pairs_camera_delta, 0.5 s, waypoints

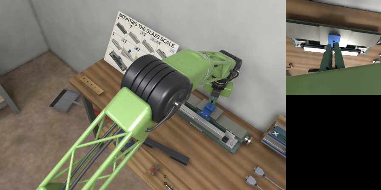R 318 34 1074, 0 62 78, 93 29 -23, 8. Base. Camera 1851, 0 -62 -78

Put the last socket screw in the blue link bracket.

position x=+2 y=+4 z=+9 rotation rx=+0.1 ry=-0.2 rz=+0.0 grip=-8 | base forward=+0 left=+0 turn_left=+0.0
